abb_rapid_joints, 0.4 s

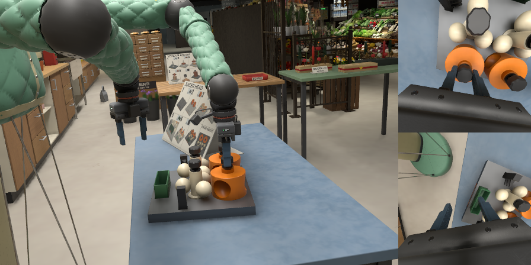R joints 86 28 -111 129 -108 75 154, 493 3 1016, 0 0 -100, 76 65 0, 62. L joints 89 16 -116 88 90 -64 -101, 786 -55 957, 0 -1 -100, -13 99 0, 34. Torso joints 866. Base. Camera 870 -1137 1354, -14 95 -27, 99 12 -8
T_ROB_R: MoveAbsJ [86.4,28.2,-111.0,129.2,-107.6,75.0,153.7], vmax, fine, tool0;
T_ROB_R: g_MoveTo 61.7;
T_ROB_L: MoveAbsJ [89.1,16.4,-115.6,87.9,89.6,-63.7,-100.8], vmax, fine, tool0;
T_ROB_L: g_MoveTo 34.3;
Set_torso [865.9];
Set_base [0.0,0.0,0.0];

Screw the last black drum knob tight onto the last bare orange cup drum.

T_ROB_R: MoveAbsJ [86.4,28.2,-110.9,129.2,-107.6,75.0,153.6], vmax, fine, tool0;
T_ROB_L: MoveAbsJ [88.8,16.6,-115.4,87.9,89.0,-63.9,-150.6], vmax, fine, tool0;
T_ROB_L: g_MoveTo 1.3;
Set_torso [865.1];
